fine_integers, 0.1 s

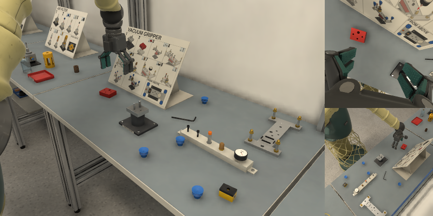R 780 58 160, -1 0 -100, -6 -100 1, 112. Camera -61 -647 576, 76 44 -48, 50 -87 -1
77999,5782,15964,31350,-989,-181,11191

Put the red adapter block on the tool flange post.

80227,10964,13740,31376,-1080,-26,11199
